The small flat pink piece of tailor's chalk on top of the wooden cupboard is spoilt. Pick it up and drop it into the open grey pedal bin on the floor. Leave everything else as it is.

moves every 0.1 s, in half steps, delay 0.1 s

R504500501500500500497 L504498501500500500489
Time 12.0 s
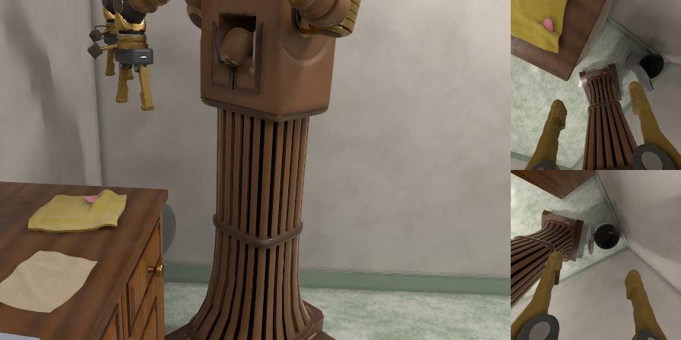C518 R398542588501600500429501570100e441431558 L433547501500600500429500570100e498467469

R504498493e501516484 L504498493501500501500
R507498471499498501494e511508488 L505496477503500503480
R512496443497496503500e522496493 L505494456505500507500
R515494416494494503497e530488500 L506492435508500510488
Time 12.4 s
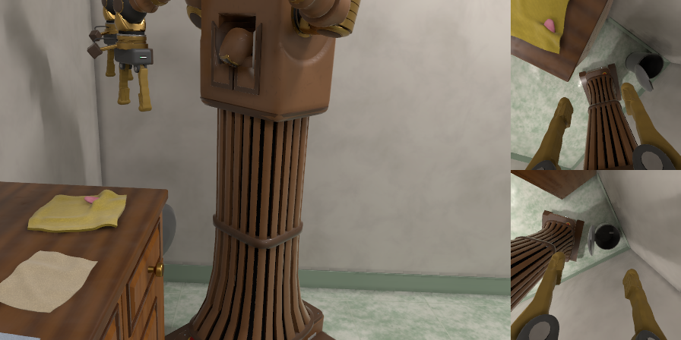C518 R398542586501600500429500570094e442430558 L433546499499600501429499570079e499467468

R518496392493494505500e531486501 L506490416510500512500
R521496373492492506497e530490500 L504490404513500515488
R525496360492492506500e527496495 L505490396515500516500
R526494353492490506497e522502488 L508490393515500516488
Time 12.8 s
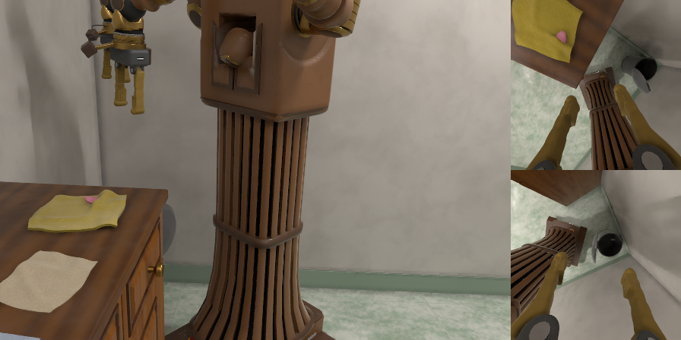C518 R400541571499600498426501568088e449426561 L433545487494600506429491570058e507469461

R529492350492490506500e515510481 L509490392513500515500
R527492349489490506500e507518477 L508490391513500515500
R523494377e492518479 L506492411510500512500
R515494421e475516488 L506496443
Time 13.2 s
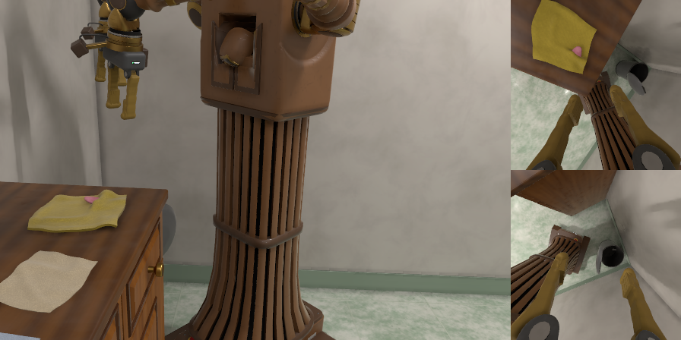C518 R404540545495600494422500563085e454424561 L434544468485598516431478569046e518473454

R508496464494498500497e462512497 L506496476504500504489
R508498461494498500500e470518486 L505494474504500504500
R514500429494496503500e488532462 L506490449506500508500
R517500416494494503500e487536458 L507492439508500510500
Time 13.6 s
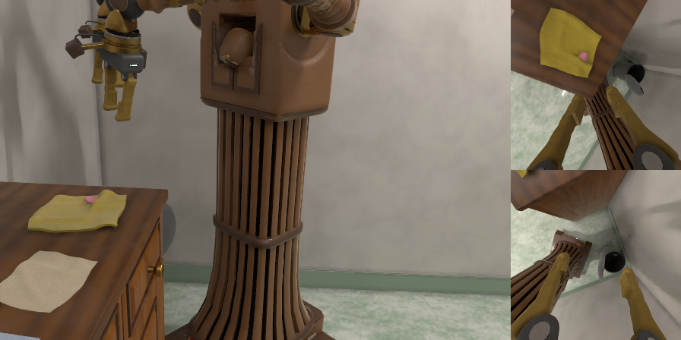C518 R405540536495599491422501562082e453423563 L434543461482596519432474568035e521475452

R516500436e475528471 L508496453
Re457518491
R503498494497500500500e446512502
R506498476496500502497e463522488 L504494484501498501489
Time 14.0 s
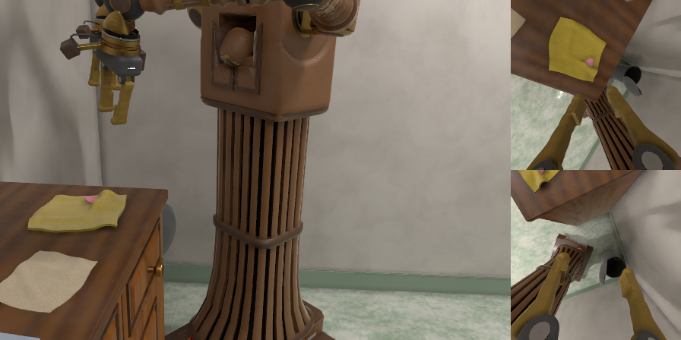C518 R407540526493599490420501560082e453424561 L434543454478595522433469567035e524478451

R517496431494496503500e490538458 L506492449507498507500
R520496413e500546446 L510492436509500508500
R518496433497496503500e491540457 L509494451
R511498467e473530476
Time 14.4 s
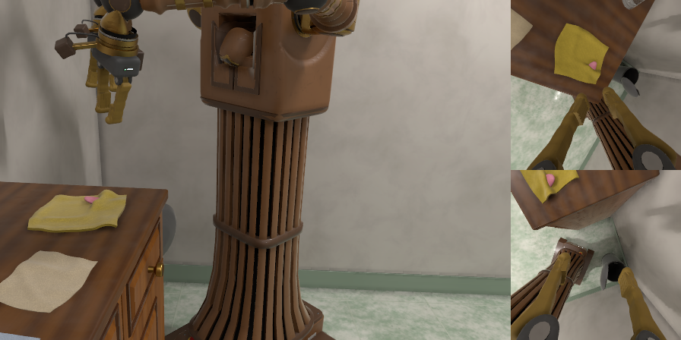C518 R409540516492599488419501559079e452425560 L435542447475594525434465566024e525479450

R508498467496498502500e472530474 L505496486502500504490
R510496442496496502500e474540463 L506494467503500506500
R511496437496496502503e478542461 L509496457505498507500
R509498454497496503503 L510498466
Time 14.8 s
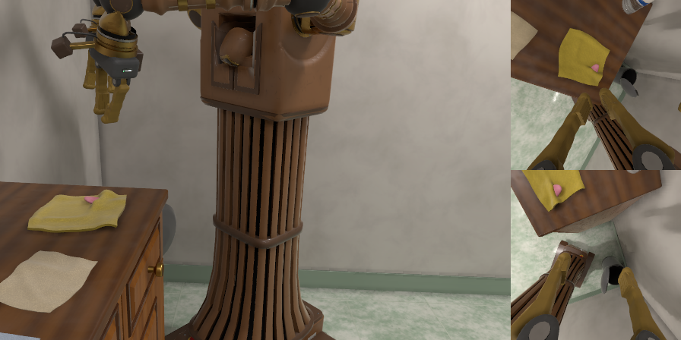C518 R410540509492599486418501558079e451427558 L435541442473592527435462565014e525481450

R506498484499498501496
R504498498
L504496504500500500500
hold
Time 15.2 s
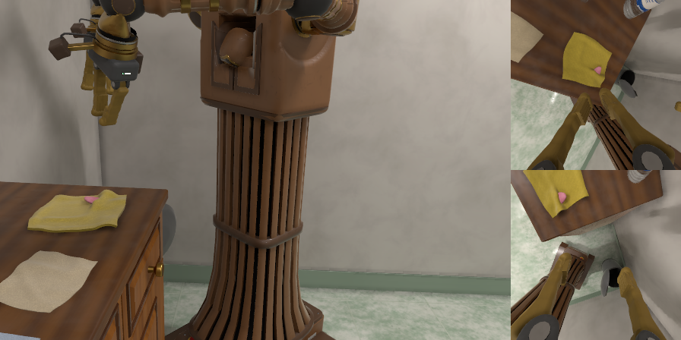C518 R411540505491599486418501557076e452429556 L435541439471592528435460565014e526482450

hold
hold
hold
hold
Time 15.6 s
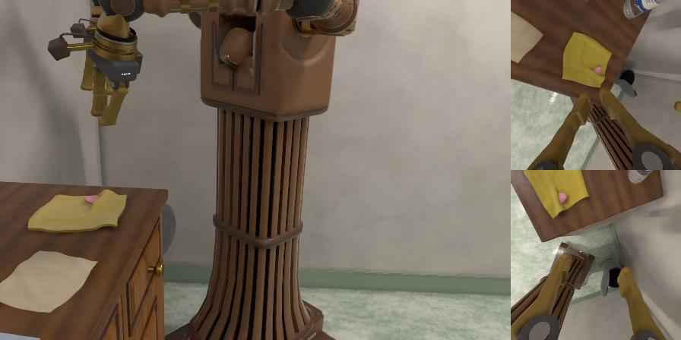C518 R411540505491599486418501557076e452429556 L435541439472591529435459564014e526482450

hold
hold
hold
R506496505 L506496505
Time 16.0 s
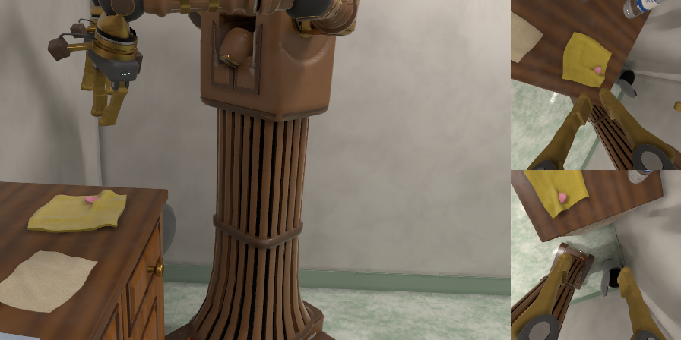C518 R411540505491599486418501557076e452429556 L435541439472591529435459564014e525482450

hold
R506496505
hold
hold
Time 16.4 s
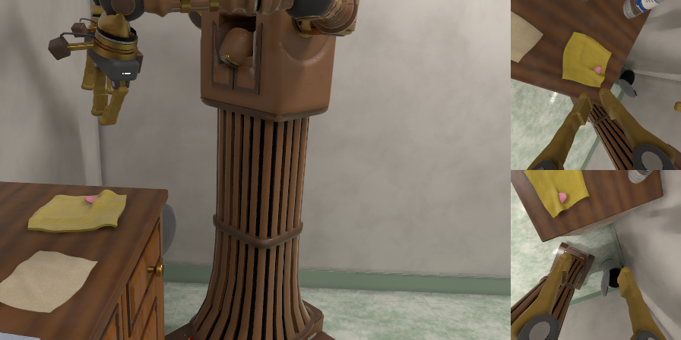C518 R411539505491599486418501557076e452428557 L435541439472591529435459564014e526482450

hold
R503498500499500499500
R505498491496500499500
R510498468487496499500
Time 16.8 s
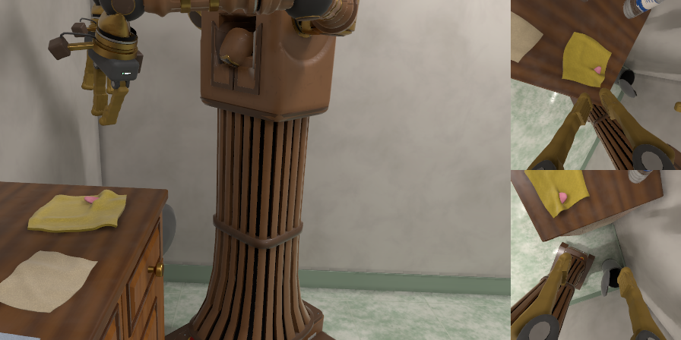C518 R411539505491599485418501557076e452428557 L435541439472591529435459564014e526482450

R517496440479492500500
R524490408467490500500e468536473
R530482378456488501500e466542469
R533472354448488504500e463546466
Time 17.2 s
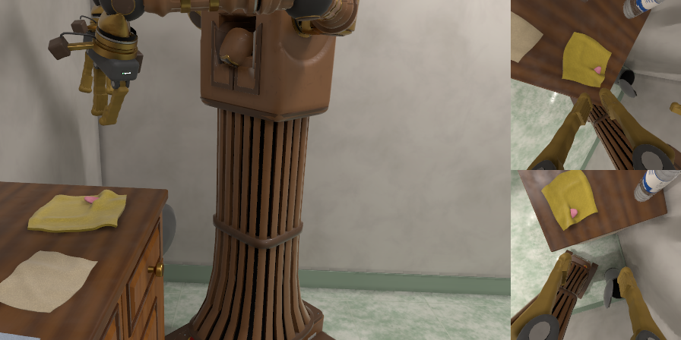C518 R413539495492596474415508553076e450429556 L435541439472591529435459564014e526482450

R534458336441490505500e459552465
R528444327435496509500e456556465
R519432331435506511500
R504426347438518514500
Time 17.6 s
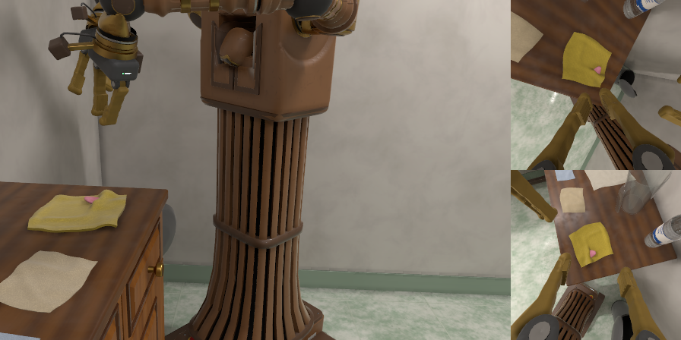C518 R418533468492583445412520544076e447433554 L435541439472591529435459564014e526482450

R491426370448528515500e454566464
R478430396458538513500e450570465
R468442425473546508500e452574467
R467464456492552500500e463578463
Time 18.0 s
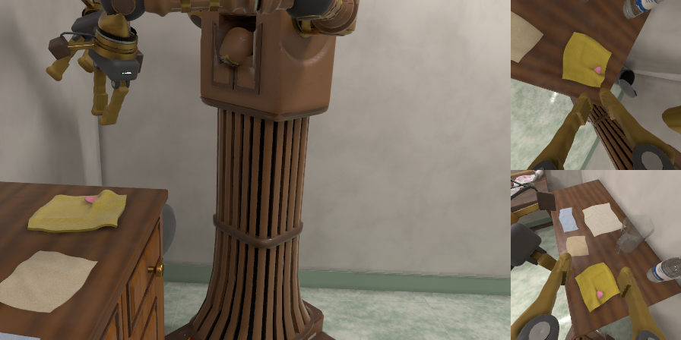C518 R417521446476564427417526550076e440439551 L435541439471591529435459564014e526482450

R471492487511548494500e470580462
R482520511530534497500e470584465
R486538528544516499500
R488550537552502499500
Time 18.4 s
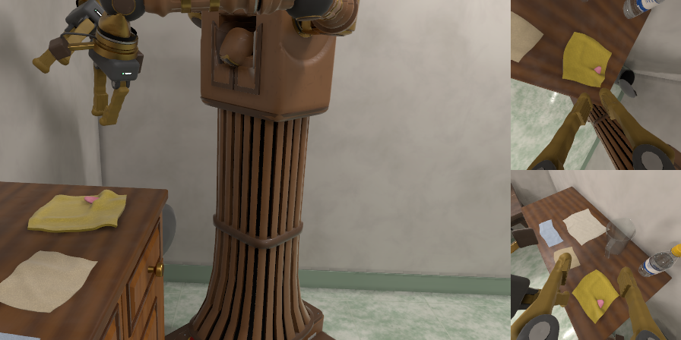C518 R411519442460568438432523570076e437445548 L436541439471591529435459564014e526482450

R493556543556494495500
R505556548556486489500
R515554552553480483500
R522548553549476479500
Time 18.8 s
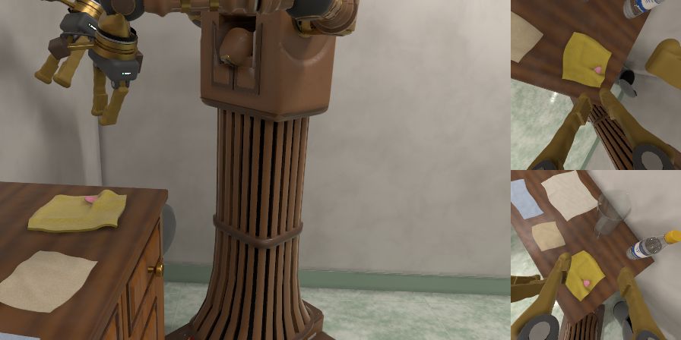C518 R410528448464584461430503571076e433454545 L435541439471591529435459564014e526482450

R528544550541474475500
R530536544534474474500
R529528540527476476500e499574475
R526520534522480479500e507566474
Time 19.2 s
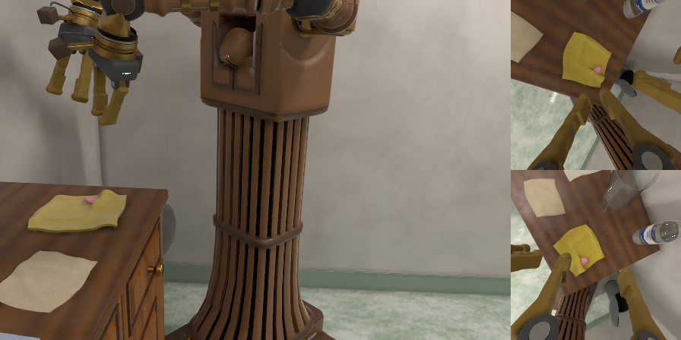C518 R413535455480595477421498561076e429462544 L435541439472591529435459564014e526482450

R521514527515484484500
R515506519
hold
hold
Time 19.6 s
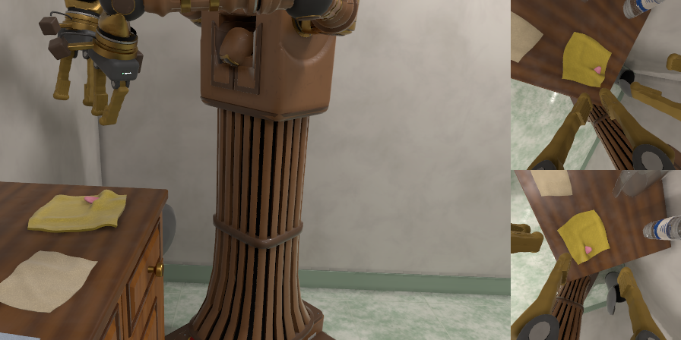C518 R416538458490598484416500554076e428465543 L435541439472591529435459564014e526482450

hold
hold
R505500507
R505506507e517554478 L504506504e460526515
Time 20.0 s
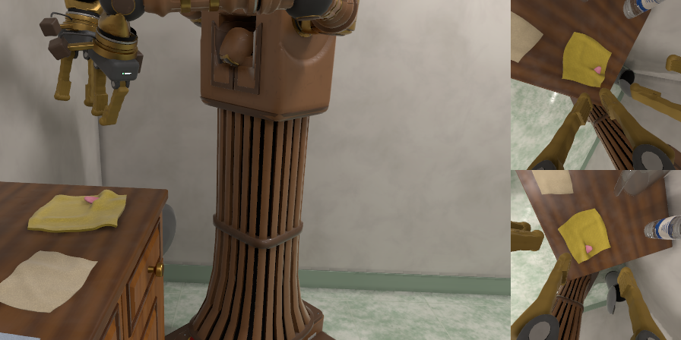C518 R416538458490598484416500554076e428465543 L435541439472591529435459564014e526482450

R503518508e515566478 L504518504e460536515
R503532508e515580478 L504534504e460552515
R503546508500500500500e513594480 L504546504e460566515
R503560508e515604478 L504560504e460578515
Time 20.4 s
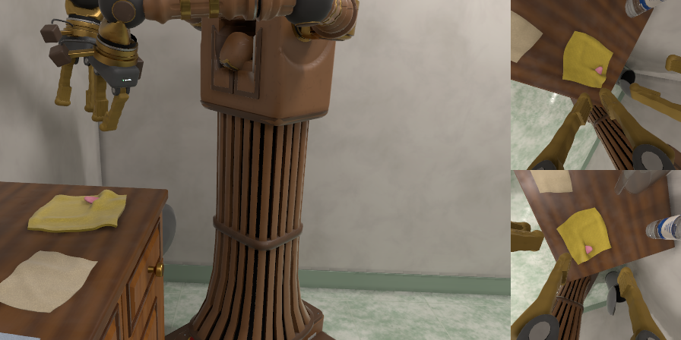C518 R416542458490598484416500554076e428467543 L435544439472591529435459564014e526484450

R506572508e513612477 L504572504e460586515
R506570508e513610480 L504570504e460584515
R503568508e512610481 L504568504e460582515
R503560508e512606481 L504562504e462578514
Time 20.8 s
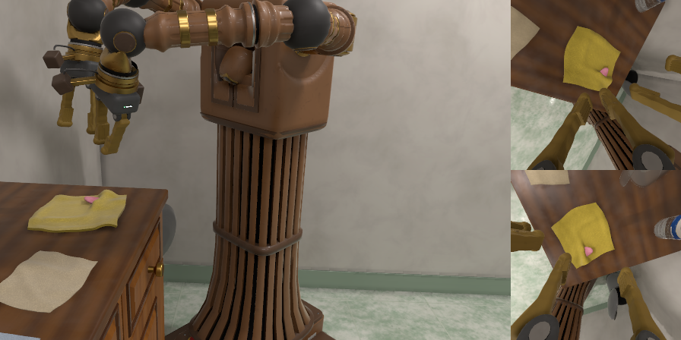C518 R416553458490598485416500554076e428478543 L435556439472591529435459564014e525495450

R503558508e512606481 L506558505e462578514
R503558508e512604481 L504560504e462578514
R503560508e512606481 L504560504e462578514
R503562508e512606481 L504562504e462578514
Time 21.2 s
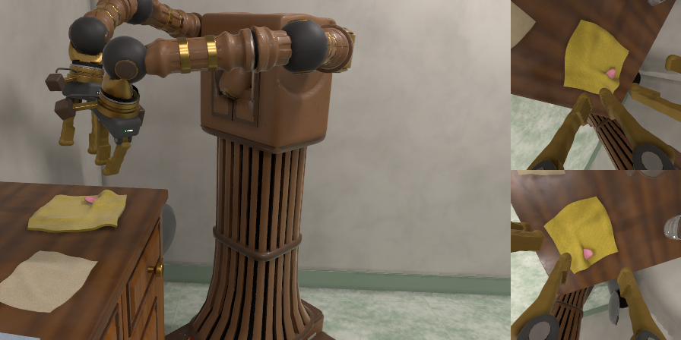C518 R416563458490598485416500554076e428488543 L435566439472591529435459564014e525504450

R503560508e512604481 L504560504e462578514
R503560508e512604481 L504560504e464578513
R505560507e512604481 L504560504e464580513
R505556507e512600481 L504556504e464576513
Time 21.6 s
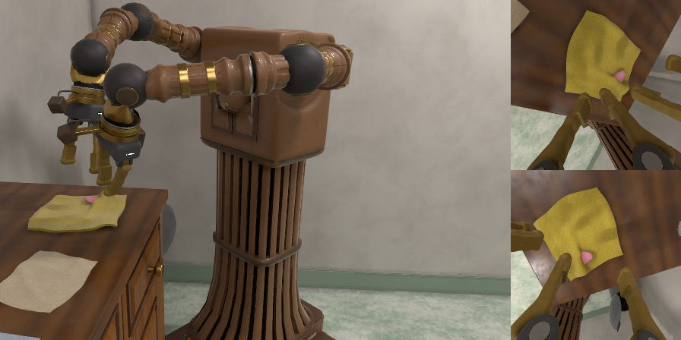C518 R416573458490598484416500554076e428498543 L435576439472591529435459564014e525514450

R505546507e513594482 L504546504e464568513
R503532508e512580484 L504532504e465556514
hold
hold
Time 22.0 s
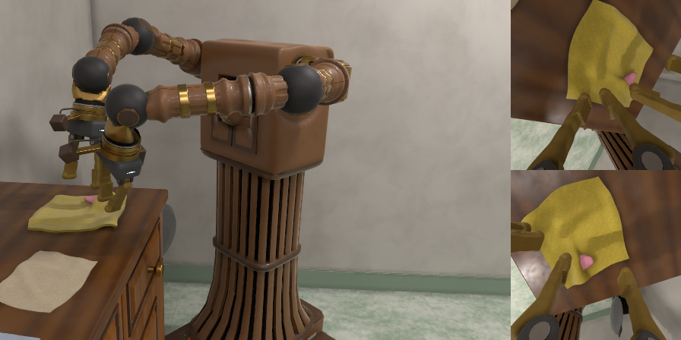C518 R416580458490598485416500554076e428507543 L435583439472591529435459564014e525523450

hold
hold
hold
hold
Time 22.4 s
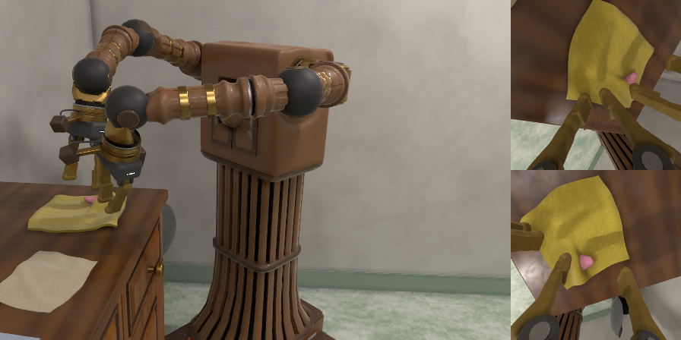C518 R416580458490598484416500554076e428508543 L435583439472591529435459564014e525524450

hold
hold
hold
hold
